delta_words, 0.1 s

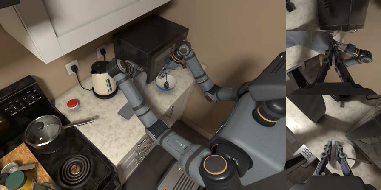R 144 735 763, -47 88 -4, -9 0 100, 10. L 6 607 664, 43 62 65, 41 -78 48, 3. Camera 1816, 3 78 63, 100 -4 0

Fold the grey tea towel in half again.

R right 0 open 1 L right 18 down 29 away 23 tipaway 1 cw 3 tipright 4 open 2
